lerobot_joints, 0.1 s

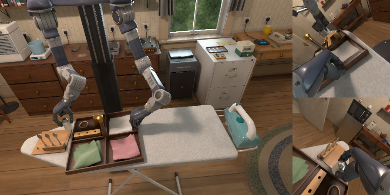R joints -25 17 -5 85 -37 -104 102, 462 -137 981, 14 3 -99, 21 -98 0, 33, tips 15 24 125, 23 71 126, 6 72 126, -10 43 56, -22 42 51. L joints 41 28 -32 57 58 -95 -107, 446 233 906, 0 -14 -99, 1 99 -14, 1, tips 15 -40 124, 21 -55 126, 4 -55 125, -13 -54 122, -28 -51 108. Torso joints 772. Base. Camera 1123 263 1649, -77 3 -64, 8 100 -5
{"right_j1.pos": -25.2, "right_j2.pos": 17.0, "right_j3.pos": -5.0, "right_j4.pos": 85.4, "right_j5.pos": -37.5, "right_j6.pos": -104.3, "right_j7.pos": 101.5, "right_grip.pos": 34, "right_thumb_x.pos": 15.2, "right_thumb_y.pos": 23.5, "right_thumb_z.pos": 124.5, "right_index_x.pos": 23.3, "right_index_y.pos": 70.8, "right_index_z.pos": 125.6, "right_middle_x.pos": 5.8, "right_middle_y.pos": 72.3, "right_middle_z.pos": 125.6, "right_ring_x.pos": -9.7, "right_ring_y.pos": 43.2, "right_ring_z.pos": 55.6, "right_little_x.pos": -22.0, "right_little_y.pos": 41.8, "right_little_z.pos": 50.6, "left_j1.pos": 41.2, "left_j2.pos": 28.1, "left_j3.pos": -31.6, "left_j4.pos": 57.2, "left_j5.pos": 57.5, "left_j6.pos": -94.6, "left_j7.pos": -106.8, "left_grip.pos": 1, "left_thumb_x.pos": 15.0, "left_thumb_y.pos": -39.5, "left_thumb_z.pos": 124.3, "left_index_x.pos": 20.5, "left_index_y.pos": -55.4, "left_index_z.pos": 126.2, "left_middle_x.pos": 3.7, "left_middle_y.pos": -55.2, "left_middle_z.pos": 125.5, "left_ring_x.pos": -13.3, "left_ring_y.pos": -54.1, "left_ring_z.pos": 121.9, "left_little_x.pos": -27.6, "left_little_y.pos": -51.1, "left_little_z.pos": 108.5, "t1.pos": 772.3, "forward.pos": 0.0, "left.pos": 0.0, "turn_left.pos": 0.0}

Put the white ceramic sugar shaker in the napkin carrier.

{"right_j1.pos": -28.8, "right_j2.pos": 13.7, "right_j3.pos": -7.7, "right_j4.pos": 89.4, "right_j5.pos": -37.2, "right_j6.pos": -104.9, "right_j7.pos": 101.1, "right_grip.pos": 19, "right_thumb_x.pos": 15.2, "right_thumb_y.pos": 34.0, "right_thumb_z.pos": 122.0, "right_index_x.pos": 23.3, "right_index_y.pos": 65.3, "right_index_z.pos": 124.1, "right_middle_x.pos": 6.9, "right_middle_y.pos": 65.8, "right_middle_z.pos": 123.6, "right_ring_x.pos": -9.8, "right_ring_y.pos": 43.5, "right_ring_z.pos": 55.5, "right_little_x.pos": -21.5, "right_little_y.pos": 41.6, "right_little_z.pos": 50.9, "left_j1.pos": 41.2, "left_j2.pos": 28.1, "left_j3.pos": -31.6, "left_j4.pos": 57.1, "left_j5.pos": 57.6, "left_j6.pos": -94.5, "left_j7.pos": -106.8, "left_grip.pos": 0, "left_thumb_x.pos": 16.9, "left_thumb_y.pos": -59.3, "left_thumb_z.pos": 116.5, "left_index_x.pos": 19.8, "left_index_y.pos": -39.3, "left_index_z.pos": 119.4, "left_middle_x.pos": 4.2, "left_middle_y.pos": -51.8, "left_middle_z.pos": 123.5, "left_ring_x.pos": -13.4, "left_ring_y.pos": -52.3, "left_ring_z.pos": 120.9, "left_little_x.pos": -27.1, "left_little_y.pos": -50.6, "left_little_z.pos": 108.5, "t1.pos": 772.4, "forward.pos": 0.0, "left.pos": 0.0, "turn_left.pos": 0.0}
